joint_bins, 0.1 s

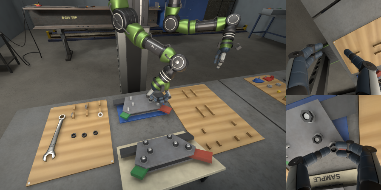R joints -35 23 52 -28 -105 -45, 481 4 54, 0 0 -100, 17 99 0, 12, tips 0 -16 128, 12 13 130, -12 13 130. L joints 52 -6 108 40 -97 101, 349 453 164, -1 0 -100, 83 -56 0, 55, tips 0 37 146, 12 -35 146, -12 -36 146. Torso joints 843. Base. Camera 969 -243 537, -74 24 -63, 28 96 4

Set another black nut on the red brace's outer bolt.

128 129 125 128 129 129 0 128 128 128 128 128 128 128 128 128 128 128 128 128 128 128 112 128 128 128 128 128 128 128 128 128 128 128 128 128
